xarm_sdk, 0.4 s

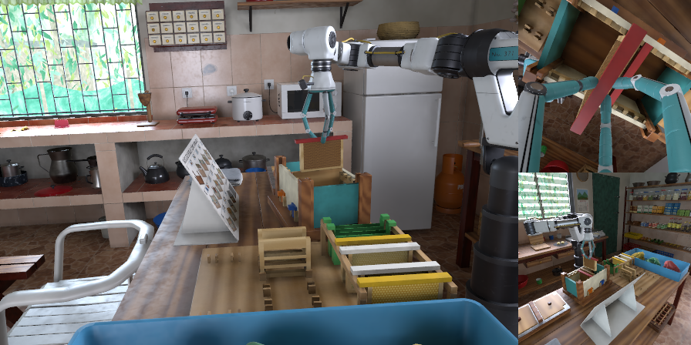R 390 -356 277, 0 0 -100, -21 -98 0, 19, tips 0 -16 200, 13 10 200, -13 10 199. Base. Camera 1018 672 496, -36 -90 -26, -92 38 -4
arm.set_servo_cartesian([390.0, -356.1, 276.8, 179.9, 0.2, -12.1])
arm.set_gripper_position(91)
arm.move_thumb(0.0, -15.6, 200.4)
arm.move_index(12.6, 9.6, 199.9)
arm.move_middle(-12.7, 9.5, 199.2)
base.move(0.0, 0.0, 0.0)

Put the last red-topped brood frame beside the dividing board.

arm.set_servo_cartesian([389.5, -360.0, 206.4, 181.8, -1.1, -11.6])
arm.set_gripper_position(18)
arm.move_thumb(0.0, 5.6, 192.8)
arm.move_index(6.6, -2.9, 196.5)
arm.move_middle(-7.4, -2.9, 196.1)
base.move(0.1, 0.1, 0.0)
